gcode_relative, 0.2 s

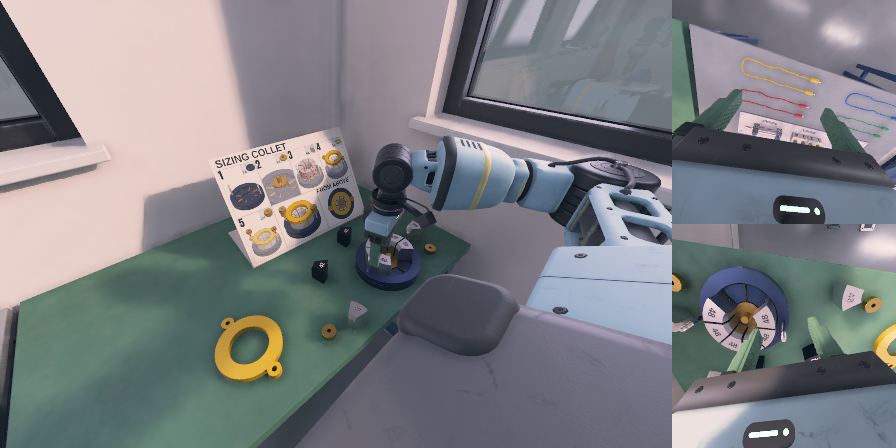R 394 -442 122, 0 0 -100, -28 96 0, 64. L 407 581 307, 0 0 -100, 0 100 0, 110. Base. Head -45 38. Camera 158 -61 542, 56 -56 -62, -71 -71 0

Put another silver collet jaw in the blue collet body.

T1 G91 G1 X-11.7 Y45.6 Z1.9 A0.3 B0.2 C-2.1 S64.4
